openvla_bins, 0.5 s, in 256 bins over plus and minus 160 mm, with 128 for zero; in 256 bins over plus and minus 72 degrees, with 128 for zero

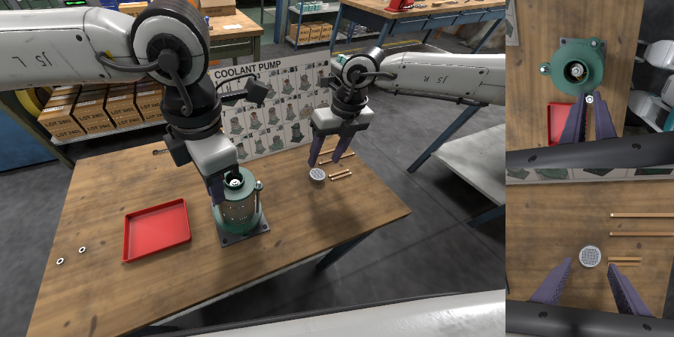R 207 -25 562, 0 64 77, 98 -16 13, 64. L -72 49 378, 0 64 77, 54 65 -54, 12. Base. Head -7 50. Camera 511, 0 -64 -77

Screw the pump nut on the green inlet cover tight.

128 128 128 128 128 128 127 129 128 128 128 103 98 55 128 128 128 128 128
